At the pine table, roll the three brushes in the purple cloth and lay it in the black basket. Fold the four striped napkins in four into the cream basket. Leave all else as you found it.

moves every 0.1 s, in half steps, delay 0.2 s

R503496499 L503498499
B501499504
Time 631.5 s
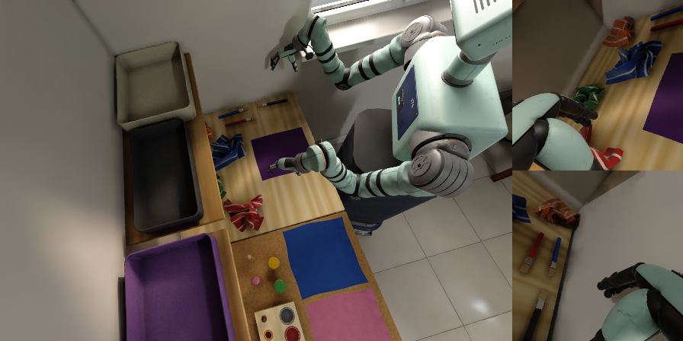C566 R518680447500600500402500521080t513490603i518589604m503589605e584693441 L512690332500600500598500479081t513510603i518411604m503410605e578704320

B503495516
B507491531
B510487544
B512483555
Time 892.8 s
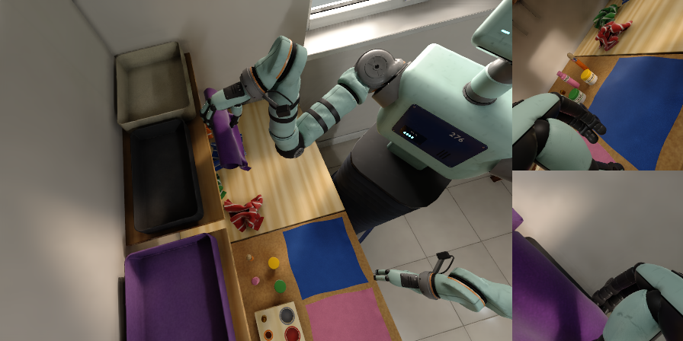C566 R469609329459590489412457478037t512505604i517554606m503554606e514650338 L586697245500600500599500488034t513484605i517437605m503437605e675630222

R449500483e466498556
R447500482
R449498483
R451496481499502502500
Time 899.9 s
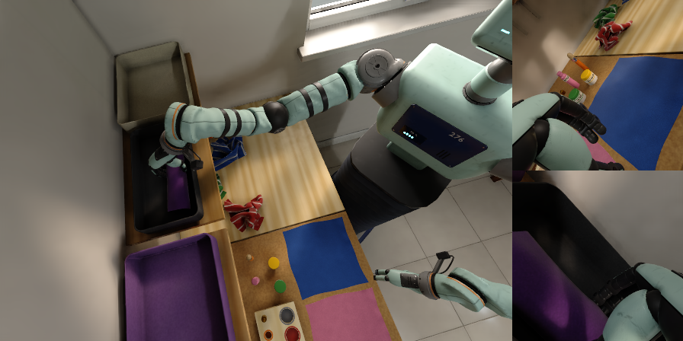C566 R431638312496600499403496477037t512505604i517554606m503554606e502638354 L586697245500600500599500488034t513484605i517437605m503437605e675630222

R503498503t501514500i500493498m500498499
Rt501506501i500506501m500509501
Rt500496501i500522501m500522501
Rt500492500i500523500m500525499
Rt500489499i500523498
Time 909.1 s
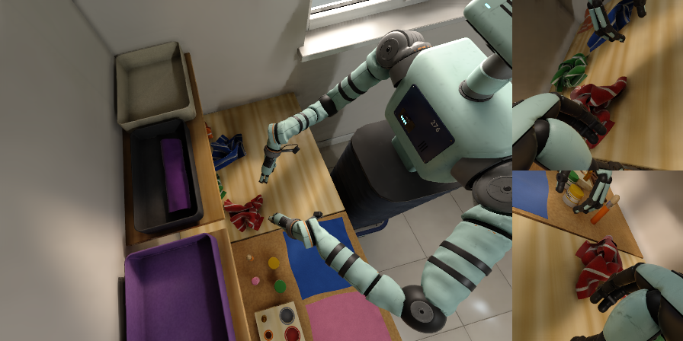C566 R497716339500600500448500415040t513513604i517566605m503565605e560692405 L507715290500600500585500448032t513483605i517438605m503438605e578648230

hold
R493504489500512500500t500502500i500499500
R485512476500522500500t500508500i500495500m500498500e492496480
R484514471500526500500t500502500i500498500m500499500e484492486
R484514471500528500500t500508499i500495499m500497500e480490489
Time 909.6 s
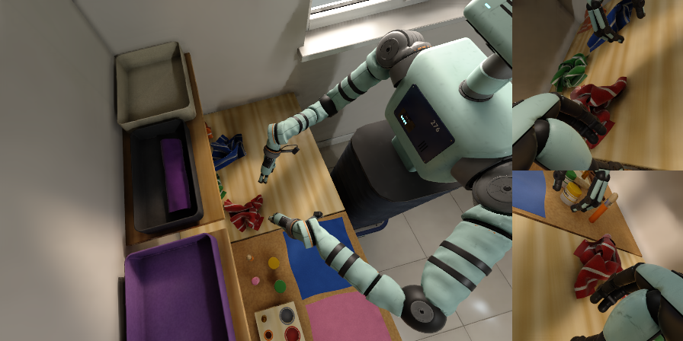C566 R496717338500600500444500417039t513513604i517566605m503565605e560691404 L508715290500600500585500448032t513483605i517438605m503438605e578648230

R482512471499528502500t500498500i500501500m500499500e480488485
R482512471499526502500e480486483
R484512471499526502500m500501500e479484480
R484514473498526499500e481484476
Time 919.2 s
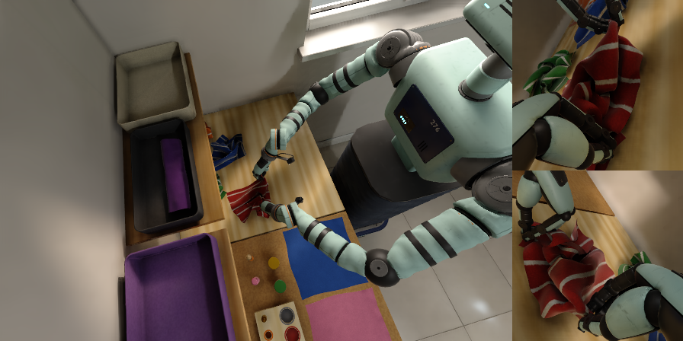C566 R490722342500600500420500440000t514534605i518549604m505542607e552684415 L496733306500600500586500450000t513463604i520460605m504463605e568660250

R518504517500488500500 L525502494500512500500
R517504518500488500500 L525502496501512498500
R517504518500490500500 L525502494501512498500
R515504518500490500500 L525502494500512500500
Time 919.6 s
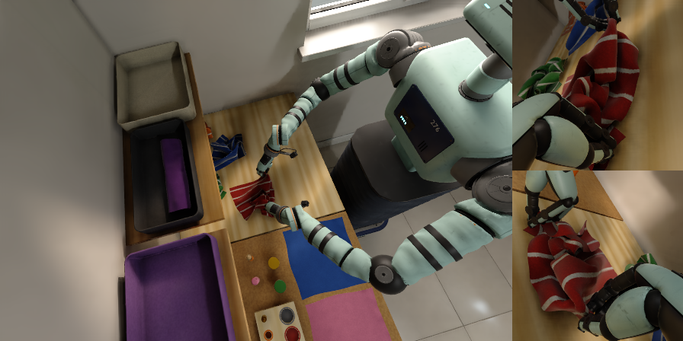C566 R494724346500600500426499433000t514534605i518549604m505542607e554684421 L501733305499600500582501443000t513463604i520460605m504463605e569659247

R515504518500488500500 L525502494500512500500
R515504518500488500500 L525502496501510498500
R509500510 L518502498501506498500
R503498503
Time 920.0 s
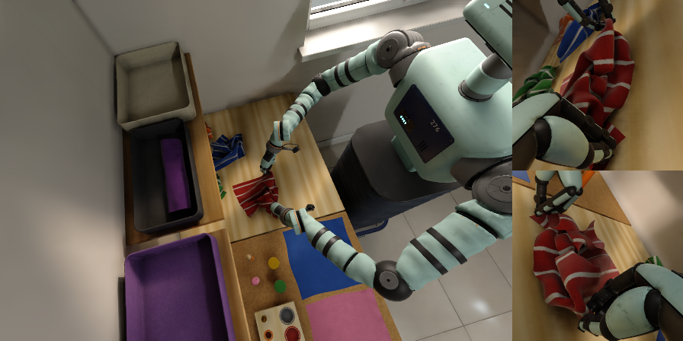C566 R497725351499600500432499427000t514534605i518549604m505542607e555684426 L505733304499600500577501436000t513463604i520460605m504463605e571657243

hold
hold
hold
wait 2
R503498499
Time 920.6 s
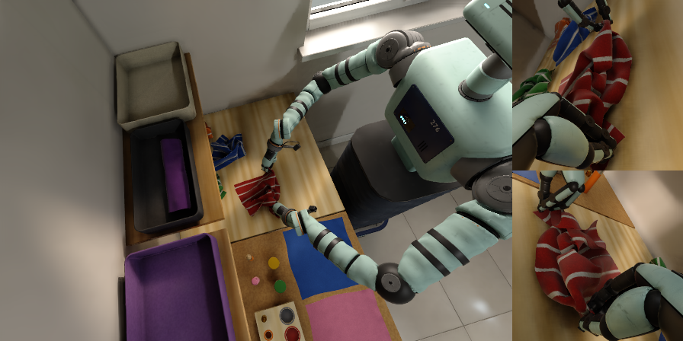C566 R498726352500600500434499425000t514534605i518549605m505542607e556683428 L507733304500600500575500434000t513463604i520460605m504463605e571657242

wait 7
L504498499
L504494501
L503490503
L503486503
Lm500503498
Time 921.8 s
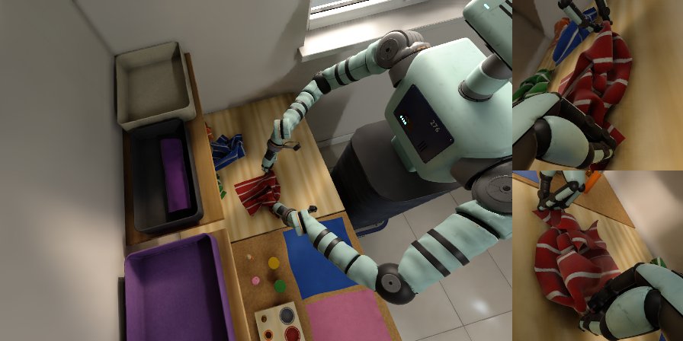C566 R498726352500600500434499425000t515534605i518549605m505542607e556683428 L507732304500600500575500434000t513463604i520460605m504463605e571657242

hold
hold
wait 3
L502496501500488500500t501490496i497507497m500501499
L501496503500474500500t501500499i498500499m499492501
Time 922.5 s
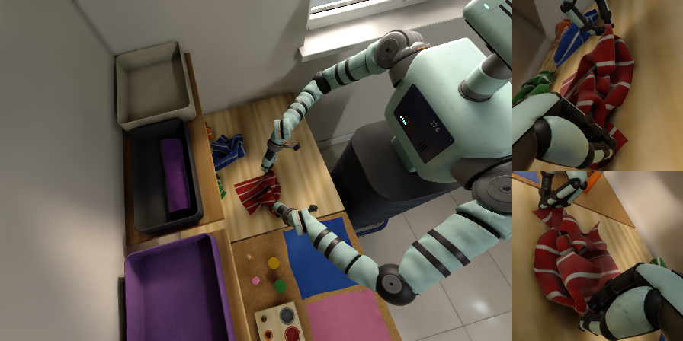C566 R498726352500600500434499425000t515534605i518549605m505542607e556683428 L508731304500600500575500434000t513463604i520460605m504463605e571656242

L501498504500470500500t500513501i499488501m499480503
L499498504499470502500t500518500i499482500m500477502
L499498502499470502500t500517501i500485501m500487500
L499498502500470500500t500511500i499489500m500492499
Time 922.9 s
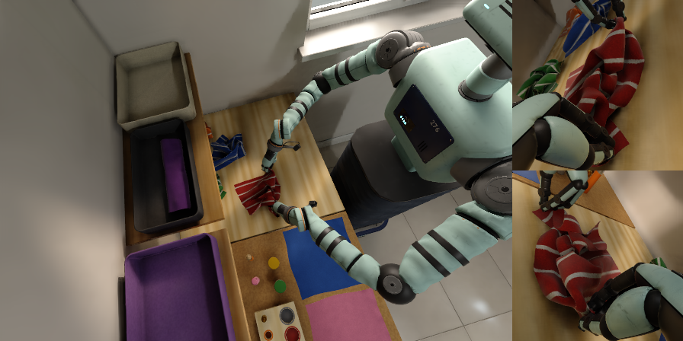C566 R498726352500600500434499425000t515534605i518549605m505542607e556683428 L507731305500600500584500446000t513465604i519457605m503457605e573660242

L499498504500470500500t500505500m500496499
L501496503499470502500m500497499
L501496503499470502500
R503496499 L499498504500470500500
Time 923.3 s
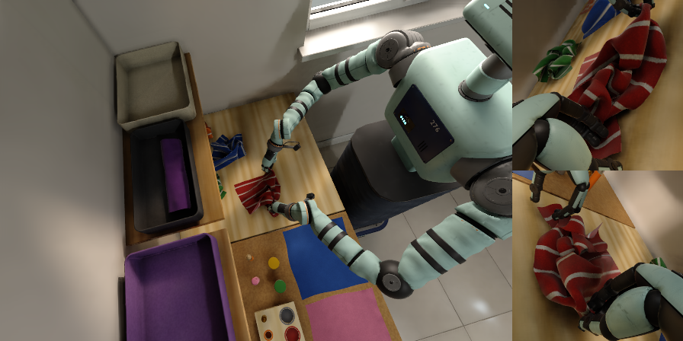C566 R498726352500600500434499425000t515534605i518549605m505542607e556683428 L507731305500600501594500467028t513481605i518441606m503441606e576666244

L499498502498470499500
L499498502497472501500
L501498503499484502500
hold
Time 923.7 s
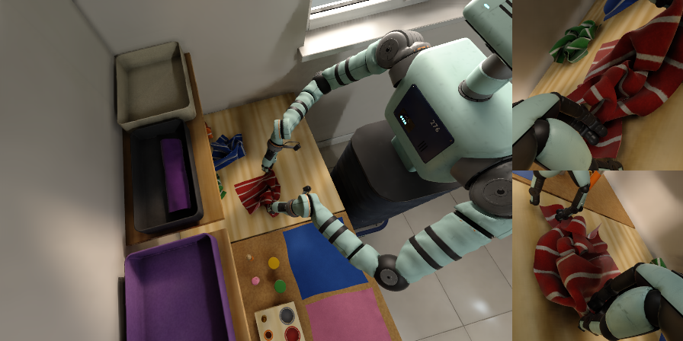C566 R498726352500600500434499425000t515534605i518549605m505542607e556683428 L506731306500600500599500490030t513482605i518440606m503440605e577671248

hold
L503498499500500500500
hold
L502496501
hold
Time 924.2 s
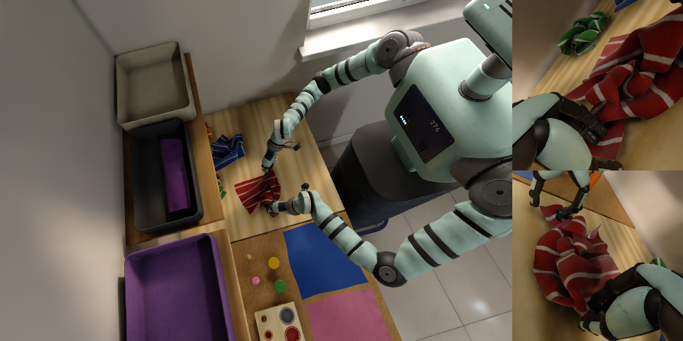C566 R498726352500600500434499425000t515534605i518549605m505542607e556683428 L506731306500600500600500497030t513482605i518440606m503440605e578673250

L502498501
L500502500
L498504499
L498504499
L500504500e495496503
L501504498
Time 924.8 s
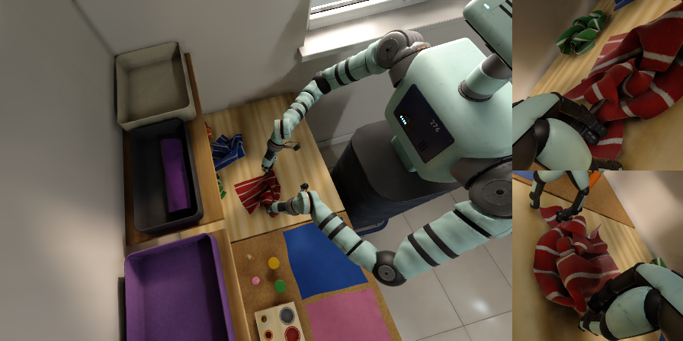C566 R498726352500600500434499425000t515534605i518549605m505542607e556683428 L505732306500600500600500497030t513482605i518440606m503440605e578673250

L501504498i500499500
L501504498
Li500498500
hold
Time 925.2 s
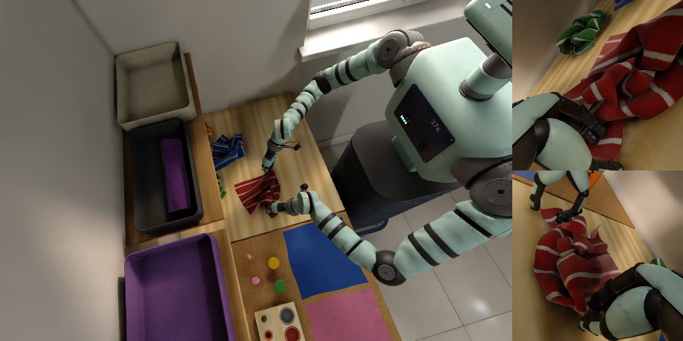C566 R498726352499600500434499425000t515534605i518549605m505542607e556683428 L505733306499600500600501497030t513482605i518441605m503440605e577672251

hold
Lt500494499i500504500m500504500
hold
Lt500494500m500504500
Lt500496500i500504500m500504500
Lt500497500i500504500m500504500
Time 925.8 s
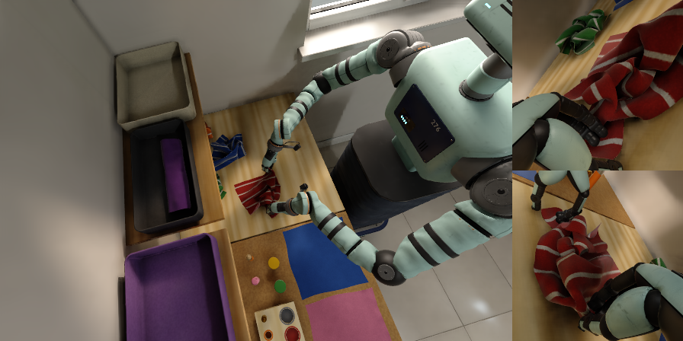C566 R498726352500600500434499425000t515534605i518549605m505542607e556683428 L505733306499600500600501497025t513480604i518442605m503442605e577672251

Lt500496500i500504500m500504500
Li500505500m500504500
Lt500496500m500504500
Lt500495500i500505500m500504500
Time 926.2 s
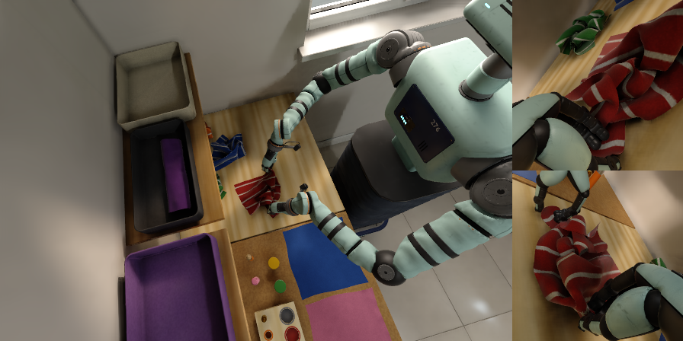C566 R498726352500600500434499425000t515534605i518549605m505542607e556683428 L505733306499600500600501497018t513477604i518446605m503447605e577672251

Lt500494500i500505500m500504500
Lt500494500i500505500m500504500
Lt500493499i500505500m500504500
Lt500491499i500505500m500505500
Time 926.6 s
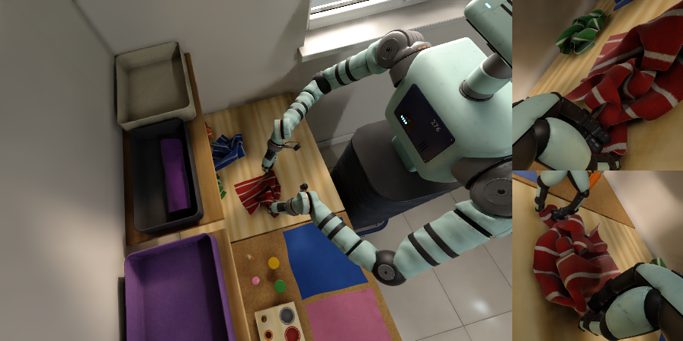C566 R498726352500600500434499425000t515534605i518549605m505542607e556683428 L505732306500600500600500497011t513475605i518451605m503451605e577672251

Lt500491499i500505500m500505500
Lt500491499i500506499m500505500
Lt500491499i500506498m500505500
Lt500490499m500504500
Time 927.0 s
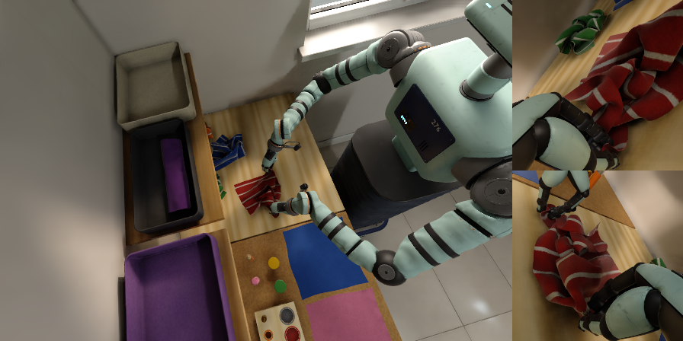C566 R498726352500600500434499425000t515534605i518549605m505542607e556683428 L505732306500600500600500497003t513472606i518456606m503457605e577672251

Lt500490499m500503500
Lt500489498i499500500m500501499
Lt501487496i499503499m500503499
Lt501482495i499507497m501505498
